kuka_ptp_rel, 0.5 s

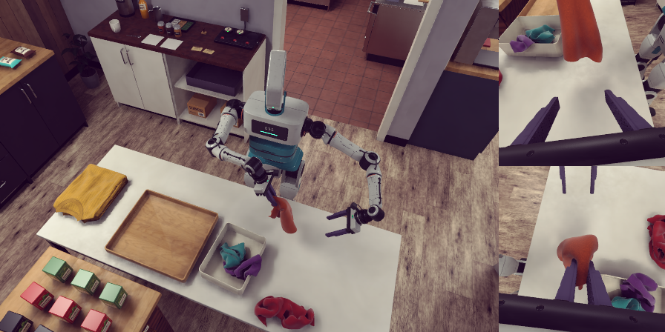R joints 90 -1 -68 68 90 -86 -20, 485 151 297, 0 44 -90, 100 -1 0, 17. L joints 49 76 -50 68 127 -89 -94, 446 435 168, 12 -70 -71, -99 -17 0, 90. Torso joints 397. Base. Camera 1416 381 1721, -59 -23 -77, -36 93 -1

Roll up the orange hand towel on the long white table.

R: PTP_REL {A1 0.95, A2 -2.32, A3 -2.10, A4 -4.16, A5 -5.03, A6 2.89, A7 2.65}
R: GRIP(9.8)
L: PTP_REL {A1 -0.02, A2 0.04, A3 0.01, A4 0.06, A5 0.02, A6 0.02, A7 0.01}
